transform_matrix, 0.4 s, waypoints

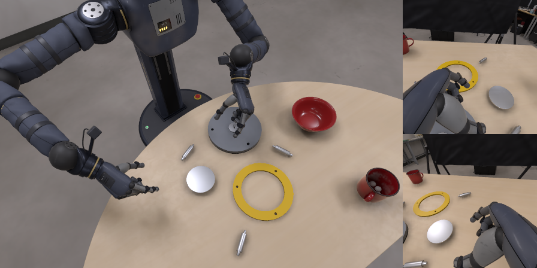R 524 -357 137, 2 67 -74, 100 -3 0, 51, tips 15 2 125, 15 92 126, 6 43 74, -10 40 66, -21 39 60. L 524 -61 135, 2 -70 -71, -100 -4 0, 51, tips 15 -2 125, 15 -92 126, 6 -44 74, -10 -40 66, -21 -39 60. Base. Camera 874 -360 815, -46 27 -85, 58 81 -7
right matrix: 0.023 0.999 0.022 0.524 0.740 -0.032 0.672 -0.357 0.672 0.001 -0.741 0.137; gripper: 0.051; thumb: 0.015 0.002 0.125; index: 0.015 0.092 0.126; middle: 0.006 0.043 0.074; ring: -0.010 0.040 0.066; little: -0.021 0.039 0.060
left matrix: 0.027 -0.999 0.023 0.524 -0.714 -0.035 -0.700 -0.061 0.700 0.003 -0.714 0.135; gripper: 0.051; thumb: 0.015 -0.002 0.125; index: 0.015 -0.092 0.126; middle: 0.006 -0.044 0.074; ring: -0.010 -0.040 0.066; little: -0.021 -0.039 0.060
base: 0.000 0.000 0.000

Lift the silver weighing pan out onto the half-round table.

right matrix: 0.024 0.999 0.022 0.525 0.740 -0.032 0.671 -0.358 0.672 0.000 -0.741 0.136
left matrix: 0.027 -0.999 0.023 0.524 -0.714 -0.035 -0.700 -0.062 0.700 0.003 -0.714 0.134; thumb: 0.015 -0.001 0.124; little: -0.021 -0.039 0.059
